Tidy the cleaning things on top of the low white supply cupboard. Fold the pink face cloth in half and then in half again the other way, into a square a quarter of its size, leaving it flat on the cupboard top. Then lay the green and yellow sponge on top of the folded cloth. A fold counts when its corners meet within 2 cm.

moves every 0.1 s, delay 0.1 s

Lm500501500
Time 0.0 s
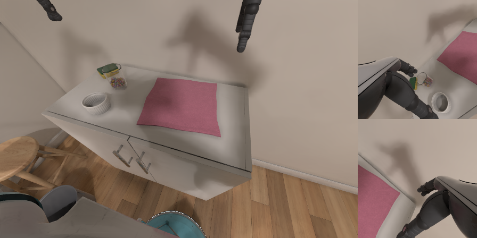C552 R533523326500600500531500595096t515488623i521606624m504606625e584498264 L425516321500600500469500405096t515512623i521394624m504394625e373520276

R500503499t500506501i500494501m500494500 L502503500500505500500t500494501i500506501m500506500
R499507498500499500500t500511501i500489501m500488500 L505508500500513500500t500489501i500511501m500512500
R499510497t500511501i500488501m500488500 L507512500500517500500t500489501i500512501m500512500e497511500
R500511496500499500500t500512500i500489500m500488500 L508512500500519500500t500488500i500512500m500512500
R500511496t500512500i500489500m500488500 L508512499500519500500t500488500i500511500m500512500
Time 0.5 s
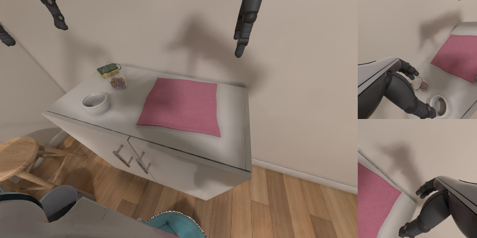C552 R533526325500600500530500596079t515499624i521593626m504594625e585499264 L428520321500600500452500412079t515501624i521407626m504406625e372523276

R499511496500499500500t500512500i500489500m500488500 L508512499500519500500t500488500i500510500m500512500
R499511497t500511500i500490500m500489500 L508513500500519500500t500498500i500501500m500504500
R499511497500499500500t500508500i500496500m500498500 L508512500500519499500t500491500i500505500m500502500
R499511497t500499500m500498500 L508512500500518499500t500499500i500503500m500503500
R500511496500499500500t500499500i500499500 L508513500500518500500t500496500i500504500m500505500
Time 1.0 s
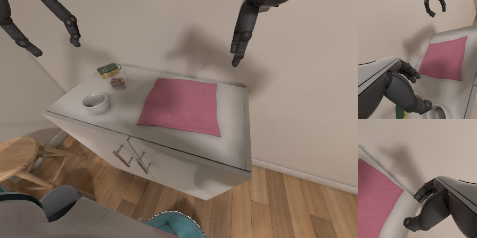C552 R533532323500600500528500596049t515515624i521579626m504580625e588502264 L432526321500600500424500435054t515487625i521418626m504418625e371526275

R500511496t501510499i500491499m500495499 L508513500500519500500t500498500i500502500m500501500
R499511496499499500500t500502500i500498500m500498500 L508513500499519500500t501485498i500510499m500504499
R499511496t500506500i500496500m500497500 L508513500499519500500t500499500i500503500m500502500
R499512496500499500500t499497500i500503500m500500501 L509513499500518500500t500495499i500504499m500504499
R499512497 L509513499500518500500t499505500i500497500m500500501
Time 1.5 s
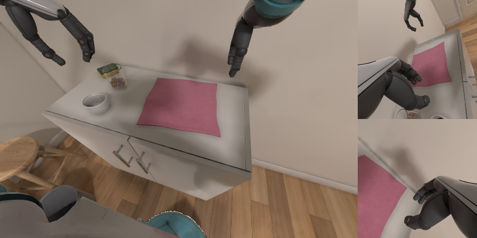C552 R532538321500600500526500596041t515519624i521575625m504576625e590505264 L436533321500600500406500465041t516480624i521425625m504423625e372527276

R499511497500498500500t500497500m500501500 L509513500500519500500m500499500
R499511497 L508513500500519500500
R500512496 L508513500500519500500
R500512496500499500500e504501498 L509513500500519500500
R499512496e504502498 L509513500500518500500
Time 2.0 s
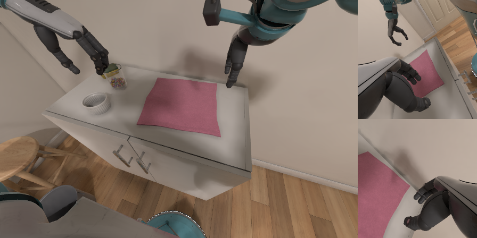C552 R532545319500600500524500597046t515517624i521577625m504577625e592508265 L441540320500600500400500500045t515483624i521423625m504422625e374527280

R499511496 L508513499500518500500
R499511496500499500500 L508513499500519500500
R499512496 L509514500500519500500
R500512497500499500500 L509514500500518500500
R500511496 L509513500500518500500e509497513
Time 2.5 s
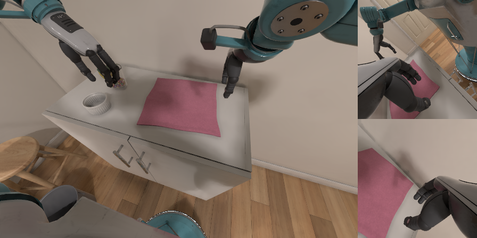C552 R531551317500600500523500597046t515517624i521577625m504577625e593510264 L446548320500600500406500535045t515483624i521423625m504422625e378527286

R499511496500499500500 L509513500500519500500e511496513
R499512496 L509513500500519500500
R499512496500499500500 L509514499500519500500
R499512496 L509514499500518500500
R499512496500498501500 L509514500500518500500
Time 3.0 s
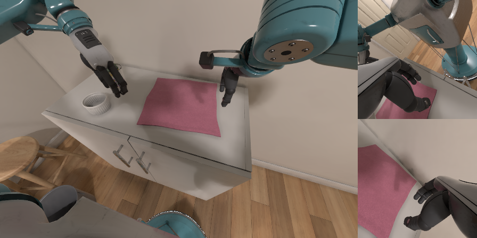C552 R531558315500600500521500598046t515517624i521577625m504577625e595513265 L451555320500600500425500566046t515483624i521423625m504422625e384526293

R499511496 L509514500500519500500
R499512496500499500500 L509514500500519500500e516497514
R499512496 L509514500500519500500e516495513
R499512496500499500500 L509513499500518500500e516499513
R500512496499499500500 L509514499500518501500
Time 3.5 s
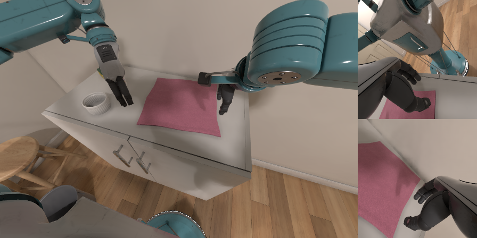C552 R530564313500600501519499598046t515517624i521577625m504577625e596516265 L456563320500600500452501588046t515483624i521423625m504422625e392526301

R500512496 L509514500501519500500
R499512496500499500500e501503500 L509513500501519500500
R499512496 L509514500500518500500
R499513496500499500500 L510515500500518500500
R499514495 L510516499500519500500
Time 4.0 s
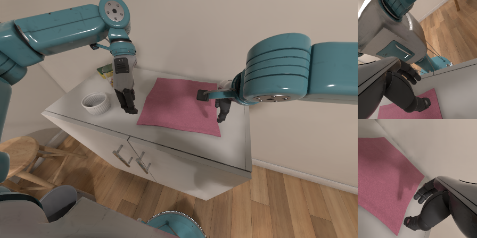C552 R530570311500600500517500598046t515517624i521577625m504577625e597519265 L461570319500600500485500599046t515483624i521423625m504422625e401528307

R499515495500499500500 L510515499500519500500
R499515496500499500500 L511516500500519500500
R499512497500499500500 L508512500500514500500e514501506
hold
L500500500501501500500
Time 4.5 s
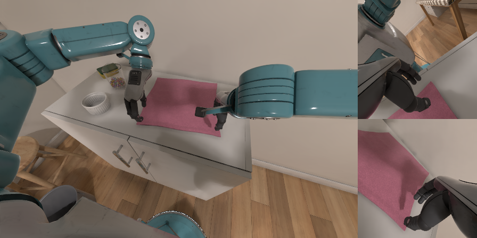C552 R530578309500600500516500599046t515517624i521577625m504577625e597523266 L465578319500600499515501599046t515483624i521423625m504422625e411531312

hold
hold
R499506500 L500506500
R497515499 L500515500
R497520499 L499520500
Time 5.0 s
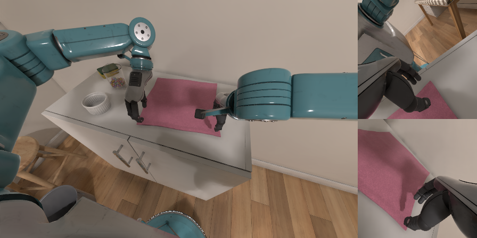C552 R529579309500600500516500599046t515517624i521577625m504577625e597524266 L465579319500600500516500599046t515483624i521423625m504422625e411531313

R497517500 L499517500
R498513500 L499513500
R498510500e498503502 L500511501
R499507500e498500501 L500507501
hold
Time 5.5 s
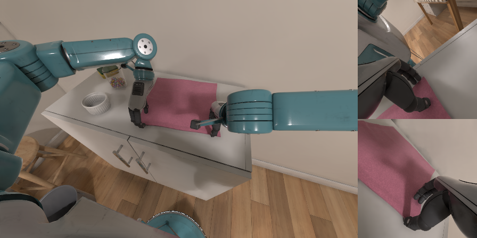C552 R528587309500600500516500599045t515517624i521577625m504577625e596529268 L465587320500600500516500599045t515483624i521423625m504422625e411535313

Lt500501501
hold
Rt500501500 L500501500t500500501
R500502501t500505500i500496500m500495500 L500502501t500495500i500505500m500504500
R500502502 L500502502
R500502503t500505500i500496500 L501503503t500495500i500505500m500504500
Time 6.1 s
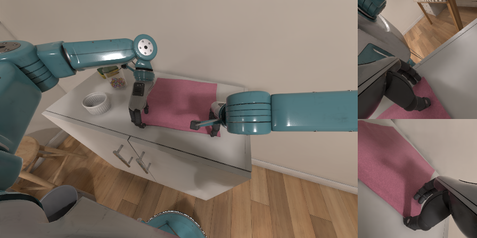C552 R528587309500600501516499599043t515518624i521576625m504576625e595529268 L465587320500600501516499599044t515482625i521424625m504423625e411535313

R500502502t500504500i500496500m500496500 L501502503t500495500i500504500m500504500
R501502502t500504500i500496500m500496500 L500502503i500504500m500504500
R501502503t500504500i500496500m500496500 L500502504t500496500i500504500m500504500
R500502503t500504500i500496500m500496500 L500502503t500496500i500504500m500504500
R500502503t500504500i500496501m500496501 L500502503t500496500i500504500m500504500
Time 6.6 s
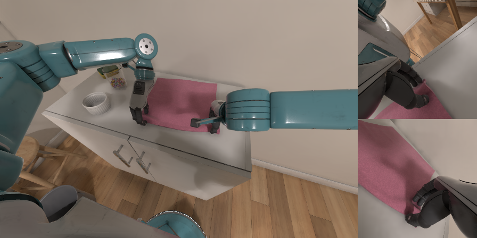C552 R528587311500600501516499599030t515524624i521570625m504569625e595529268 L465587322500600501516499599030t515476624i521431625m504430625e412535313

R501502503t500504500i500496501m500496501 L500502504t500496500i500504500m500504500
R501502503t500505500i500495500m500496501 L501503504t500496500i500505500m500504500
R501503503t499505500i500494500m500495500 L501502503t500496500i500505500m500504500
R500503503t499505500i500494500m500495500 L500502503t500497500i500505500m500504500
R500502502t500505500i500494500m500495500 L500502504t500497500i500505500m500504500
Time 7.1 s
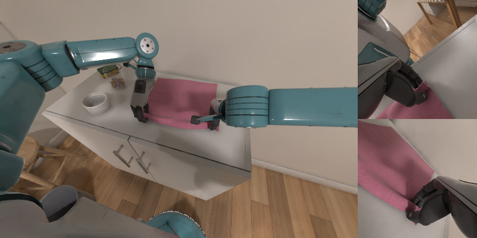C552 R529587312500600501516499599016t516531625i521562626m504562625e595529268 L466587323500600500516500599017t515469624i521438625m504436625e413535314

R501502502t500505500i500494500m500495500 L501502504t500497500i500505500m500504500
R501503503t500505500i500494500m500495500 L501502503t500497500i500505500m500504500
R501503503t500506499i500494499m500495500 L500502503t500498500i500505500m500504500
Rt500507499i500493499m500495500 L500502503t500497501i500506500m500504501
Rt500503499m500495500 Li500506499m500505500
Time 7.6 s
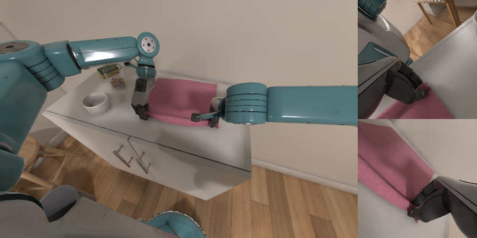C552 R529587314500600501516499599004t515535625i521554626m504554625e595529269 L466588325500600500516500599006t515464624i521445626m504442625e414535314

Ri500498499m500494500 Lt500496500m500505500
R500503500t500506499i500497499m500499500 Lt500493500i500503499m500506500
R500500499t501519494i499490496m500496497 L500500501t500498499m500506499
R500495498t503531488i498483492m501493495 L499495500m500508499
R500489498t504538483i498478489m501490494 L499489498t501483494i499513495m500507496
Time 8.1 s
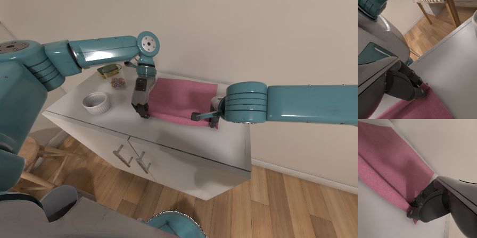C552 R529587314500600500516500599003t515533626i521550626m504551626e595529268 L466587325500600500516500599002t515463626i522445627m504447627e414535314

R500484497 L500484497t503471489i498519492m501509494
R500482497 L500481497t504463484i497523489m501511493e499486499
R500482497 L499481497m501511493e500479499
R500486498i498477489 L499486498
R500493499 L500494499t504466483m500512493
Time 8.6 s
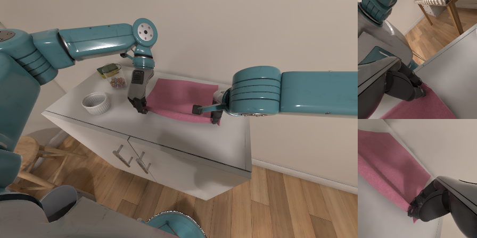C552 R529579312500600500516500599001t515535625i521551626m505551625e596525267 L466579324500600500516500599000t515462625i521447626m505448626e413529313

R500499500 L500499500
hold
Lt504466483i497525488
hold
R500496500 L500496500
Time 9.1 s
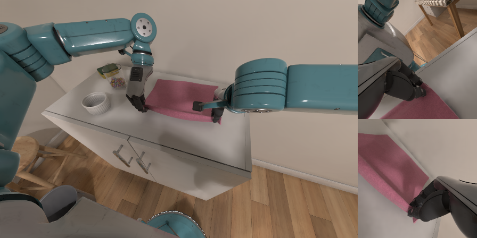C552 R529577312500600500516500599001t515535626i521551626m505551625e596524267 L466577323500600500516500599000t515461625i522447626m502449626e413528313

R500481497e500486497 L500481497501501500500t504465483
R499465495e499477495 L499465494503501499500
R499457493e498476494 L498458493504500499500
R499459495e500478493 L499459494503500499500
R500465501 L500465499504500499500
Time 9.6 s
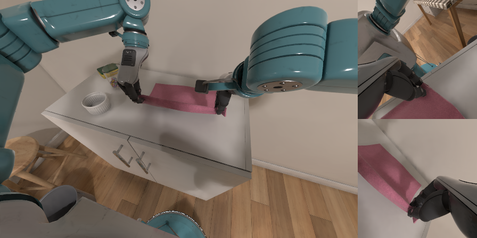C552 R528562310500600500516500599001t515535626i521551626m505551625e595516265 L465562321501600504516495599000t515462625i522447626m502449626e412522312

R501475508 L501476507505500499500e502481496
R503500518 L502500517505500499500e505489499
R505522526 L504521525504500499500e507501503
R504533528 L504532527504500499500
R503536525 L503535525504500499500
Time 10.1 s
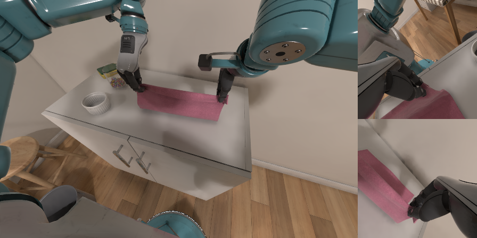C552 R530560318500600500516500599001t515535626i521551626m505551625e594514265 L467560329503599512516487598000t515462625i522447626m502449626e413516311

R503537522 L502535521504500499500
R502537519e497519506 L502535518504500499500
R502534516e496516505 L501532516503500499500
R501527512 L501525512503500499500
R501516506 L501513506
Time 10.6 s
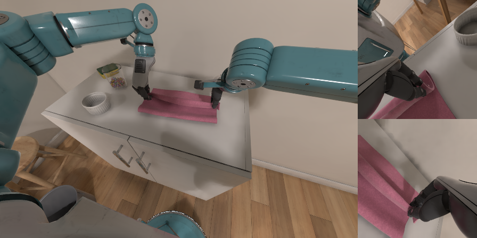C552 R531578329500600500516500599001t515535626i521551626m505551625e592525269 L468578339505598518516482597000t515462625i522447626m502449626e417524314

hold
hold
R500500500
R500500502 L500500501
R500501506500501500500 L500501506
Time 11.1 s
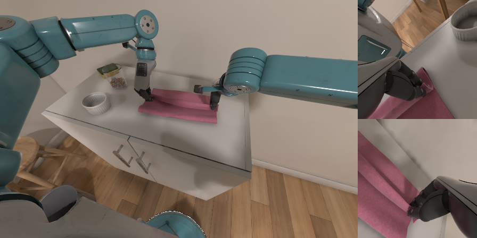C552 R531581330500600500516500599001t515535626i521551626m505551625e592527270 L468580341505598519516480597000t515462625i522447626m502449626e417526314

R501502509 L501503512500501500500
R501503511500501500500 L502503514
R501503510 L501503513500501500500
R500502506500501500500 L500502508
hold
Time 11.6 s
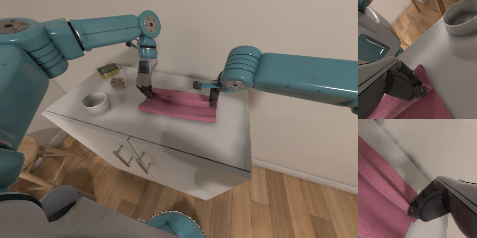C552 R531582335500600500517500598001t515535626i521551626m505551625e590528271 L468582346506598519517481597000t515462625i522447626m502449626e421527315

hold
hold
R501500503500501500500 L501499506501502501500
R500500506500502500500 L501499511
R500500505 L501500509500502500500
L500501504500501500500
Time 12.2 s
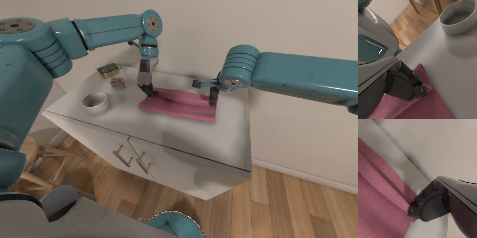C552 R531582336500600500519500598001t515535626i521551626m505551625e589529272 L469581349505598519519480596000t515462625i522447626m502450626e424527316

L500500500
hold
Rt504535484i498478489 Lt504466484i497524489
R500501500t502524490i499489495m500499498 L500501500t502478490i498513494m502502497
R500503500t500500498i500511501m499515500 L500503500t500503498i500492499m500485500
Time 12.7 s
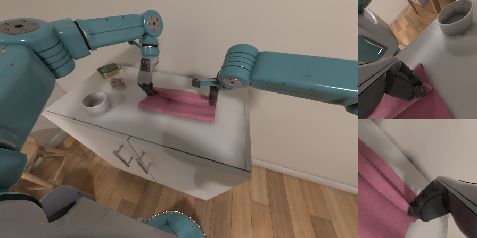C552 R531582337500600500519500598001t515535625i521551626m505551625e588529272 L469582350505598519520480596000t515462625i522448626m502450626e425527316

R500504501t500482499i500524500m500520500 L500504501t500521499i500480500m500473501
R500503503t500478500i500524499m500524501 L501503503t500524500i500476499m501478500
R501503506i500518498m500514500 L502502506502500499500t500519500m502487499
R502503510t500493500i500507499 L502502509504500499500t500507500i500492499m501496499e502496500
R503502515t500499500i500501500m500501500 L503501514505500499500t500501500i500498500
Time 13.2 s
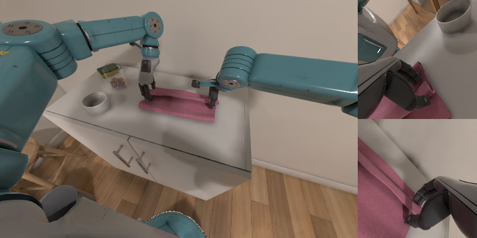C552 R532584338500600500520500598044t515517625i521576625m504576625e588530272 L469583351506598520520479596044t515483624i521424625m504424625e426528316

R504500519e493499503 L504499518505500499500
R505499521 L505498520506500499500i500501500
R505499522 L504498521506500499500
R504500521 L505498521505500499500
R505499520 L504497520505500499500
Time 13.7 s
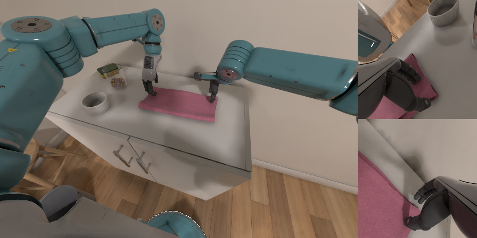C552 R534584348500600499519501598046t515516625i521577625m504577625e584531275 L471583361507595530519469593046t515484624i521423625m504423625e431527317

R503494516 L503492515506500499500
R502488512501501500500 L503486511506500499500
R501479507 L501477506
R501472502 L500470502
R499468496e501480497 L500467496
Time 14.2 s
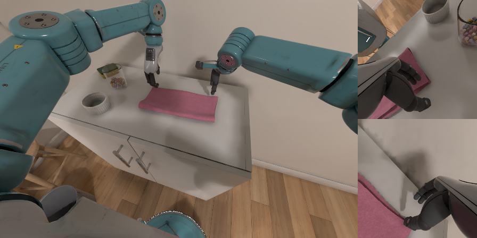C552 R535579356500600500520500598046t515516625i521577625m504577625e579529276 L473576369509592537518462590046t515484624i521423625m504423625e436524317

R500470491500499500500 L500470493500499499500
R504482486500492500500 L502483496499493499500
R509495482500486500500 L506497501496486498500
R512502481500483500500 L509504503495483498500
R510502480499483500500 L509504502496483498500e514502500
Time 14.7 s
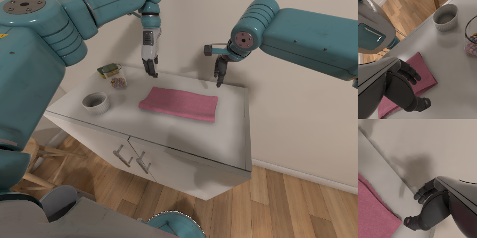C552 R537567350500600501510499600046t515516625i521577625m504577625e586523273 L474565367507593536508463593046t515484624i521423625m504423625e438520316

R508501481499483500500 L511503500496483497500
R506501483500483500500 L514502499496483497500
R504501485500483500500 L517503497495483498500
R502500485499482500500 L519503496496483498500
R501500485499482500500 L520503496496483497500
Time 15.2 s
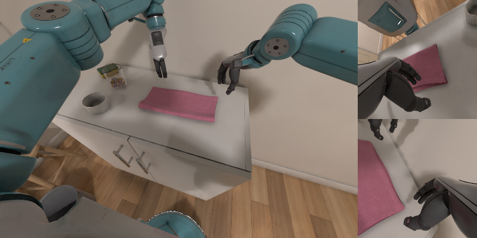C552 R541568340500600501477499597046t515516625i521577625m504577625e599526265 L481567367500596529476472593046t515484624i521423625m504423625e445522316

R501500486500483500500e511501491 L519502496496483497500
R501500487500483501500 L520502495496483497500
R500500486499483501500 L521501494496483497500
R498501487499483500500 L523502494495483497500
R496501488500483500500 L525501493495483497500
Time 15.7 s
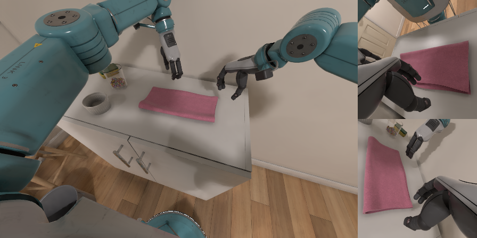C552 R541568333500600501447499585046t515516625i521577625m504577625e605528261 L491568364497598521446480582046t515484624i521423625m504423625e448524317

R495501489500483500500 L526501491496484498500e498499500
R494500490500483500500 L527500490496484497500
R493501491499483500500 L528500490496483497500
R492501491499482500500 L529501490496483497500
R491501491500482500500 L530502489496483497500
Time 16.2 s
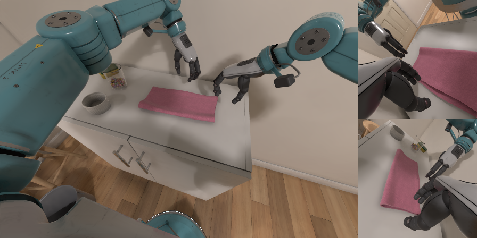C552 R538568327500600500423500563046t515516625i521577625m504577625e606532260 L506568359496599512423489562046t515484624i521423625m504423625e448524317

R490503491500483500500 L531503488495483497500
R488508493500483500500 L534507486495483497500e502502500
R485513496500484500500 L538512484496483497500e504502500
R482516498500486500500 L537516484497485497500e507506501
R483516500500488500500 L533517485497489498500e508507498
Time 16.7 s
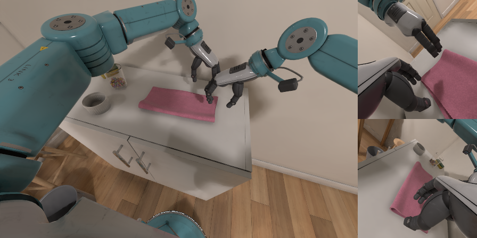C552 R532572323500600500406500535046t515516625i521577625m504577625e602536264 L524571351498600503406497535046t515484624i521423625m504423625e449526317

R490510500500493500500 L520511490498494498500
R497504500 L507504497500498499500
L500500500
hold
R499501500 L499501500
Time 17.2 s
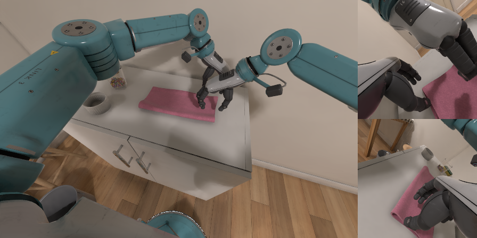C552 R528576323500600501403500525046t515516625i521577625m504577625e598539266 L533576347500600500403500525046t515484624i521423625m504423625e452528317

R495509498 L496509496
R490518497e497505502 L493518493
R492520498 L495521494
R496517499500501500500 L498518497
R499514500 L500513499
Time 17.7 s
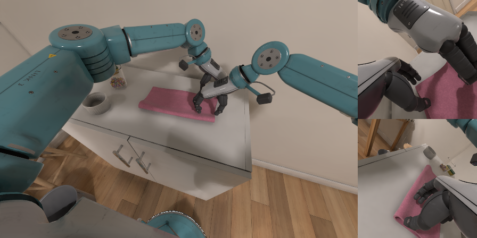C552 R525582322500600500403500525046t515516625i521577625m504577625e597541267 L531582345500600500403500525046t515484624i521423625m504423625e448530317

R500510500 L499510500
R500505500 L499506500
hold
L500502500
hold
Rt500504500i500498500m500497500 Lt500497500i500502500m500502500
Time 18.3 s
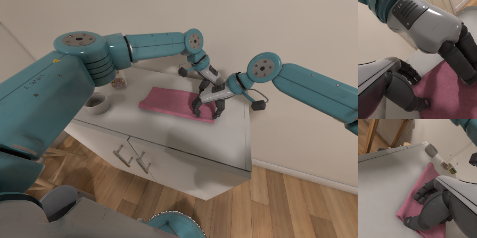C552 R524586322500600501403499526046t515516625i521577625m504577625e597543267 L531586344500600500403500525046t515484624i521423625m504423625e448533318

R499502500t500506500i500495500m500495500 L499501500t500495500i500504500m500504500
R498501501m500495500 L497501500i500505500m500504500
R498501501t500505500i500495500m500495500 L496501501t500495500i500504500m500504500
R498501501t500505500i500495500m500495500 L497501501t500496500i500504500m500504500
R497501501t500505500i500495500m500495500 L497502501t500496500i500504500m500504500
